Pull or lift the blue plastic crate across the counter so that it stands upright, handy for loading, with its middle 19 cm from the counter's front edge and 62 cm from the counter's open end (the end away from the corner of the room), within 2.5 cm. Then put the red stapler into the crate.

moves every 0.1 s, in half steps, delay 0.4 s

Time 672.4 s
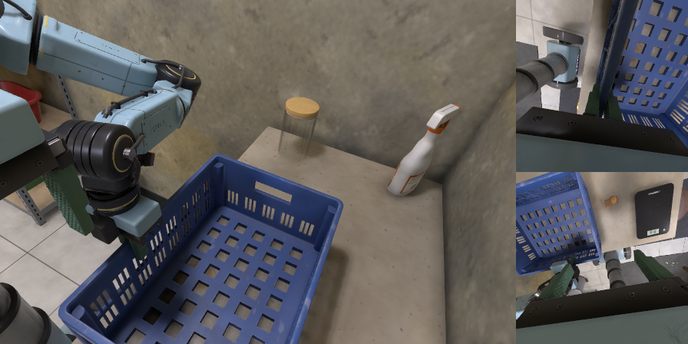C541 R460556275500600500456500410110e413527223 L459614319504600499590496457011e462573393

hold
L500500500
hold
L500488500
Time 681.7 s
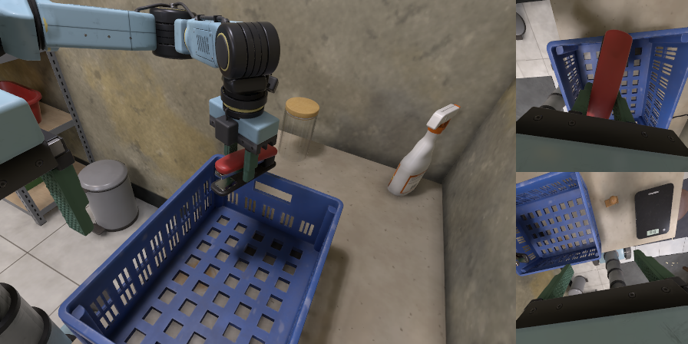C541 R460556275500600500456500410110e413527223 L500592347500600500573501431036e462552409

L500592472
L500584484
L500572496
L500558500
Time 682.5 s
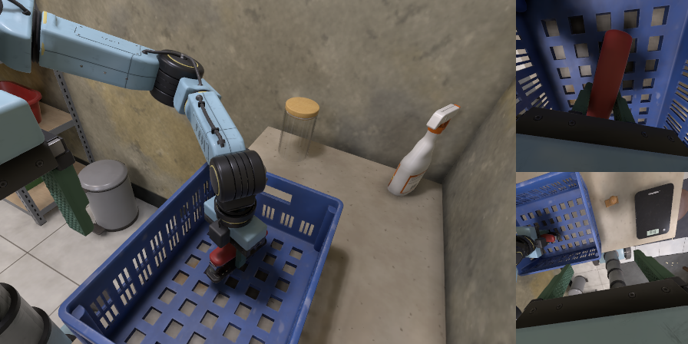C541 R460556275500600500456500410110e413527223 L499633330500600500572500431036e463570394

L499502502
hold
L499504502499500502530
hold
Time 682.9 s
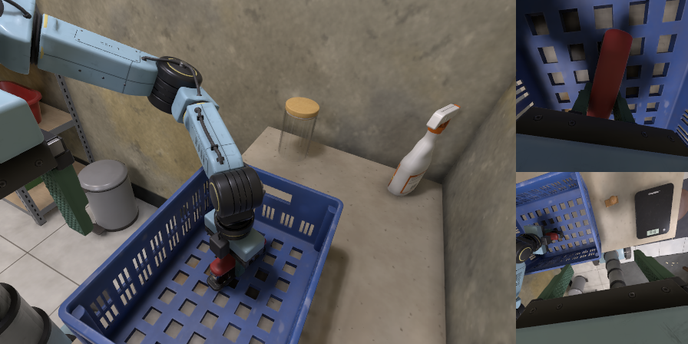C541 R460556275500600500456500410110e413527223 L499638330501600501572500431036e463572394

L500502500
hold
hold
hold
L500494500
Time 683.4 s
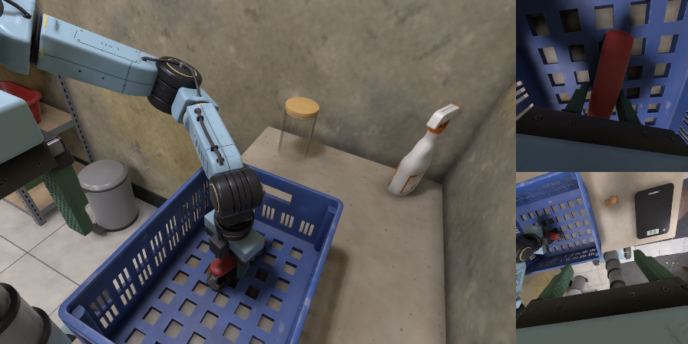C541 R460556275500600500456500410110e413527223 L499639330500600500572500431062e462572394

L500476500
L500454500
L498426499
L498404499e513458510
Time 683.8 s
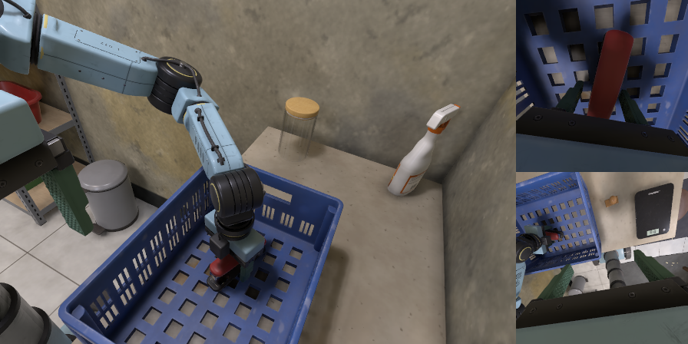C541 R460556275500600500456500410110e413527223 L499638330500600500572500431066e462572394

L501394498
L501392498500500500508
L500392500
L500392500502500501516
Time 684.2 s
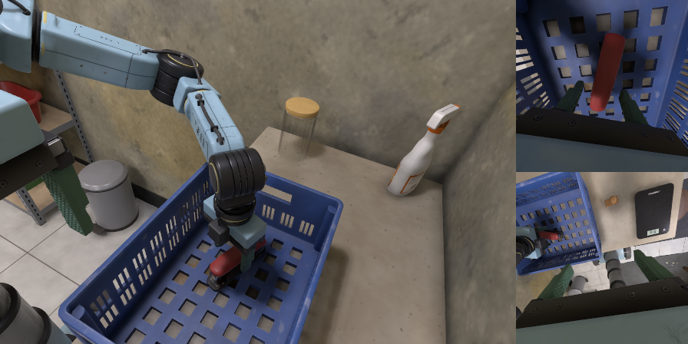C541 R460556275500600500456500410110e413527223 L499625330500600500572500431066e464569395

L497394501
L497402501500500500508e513442498
L500424500e509440500
L502448501e505454498
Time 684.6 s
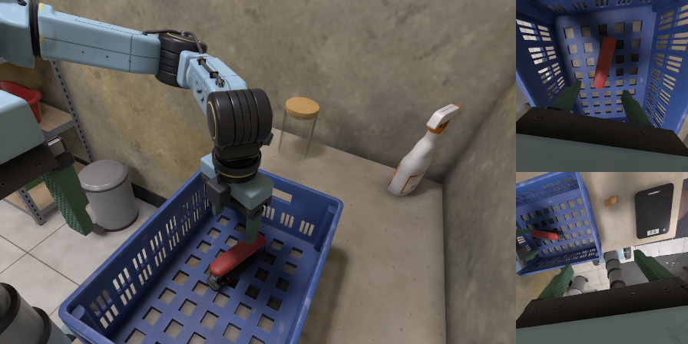C541 R460556275500600500456500410110e413527223 L499598330500600500572500431082e467557396

L500476500e504474498
hold
hold
hold
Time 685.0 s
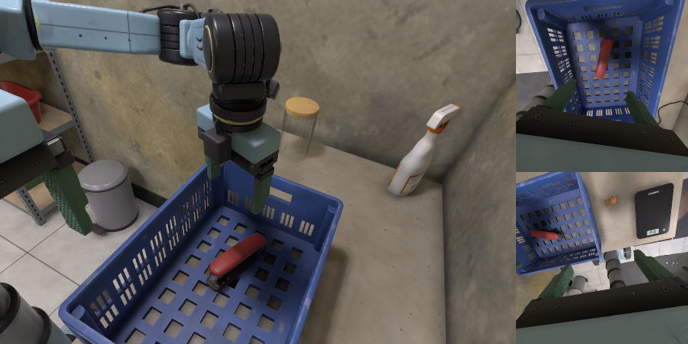C541 R460555275500600500456500410110e413526223 L499581330501600500572500431090e469545395

hold
hold
hold
hold
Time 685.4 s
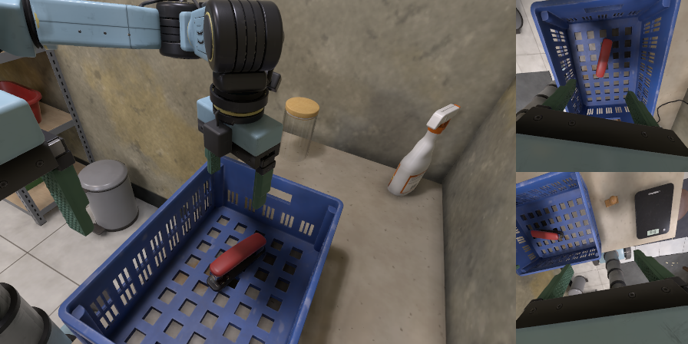C541 R460556275500600500456500410110e413527223 L499580330500600500572500431090e469545395

hold
hold
hold
hold
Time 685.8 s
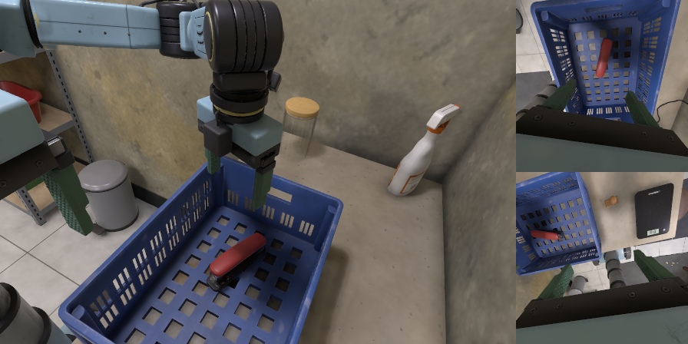C541 R460556275500600500456500410110e413527223 L499580330500600500572500431090e469545395

hold
hold
hold
hold
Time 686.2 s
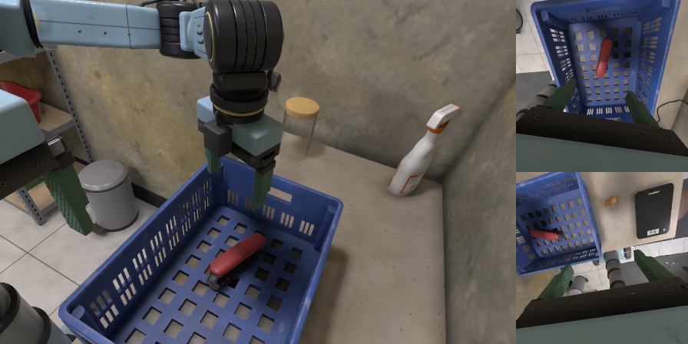C541 R460556275500600500456500410110e413527223 L499580330500600500572500431090e469545395

done
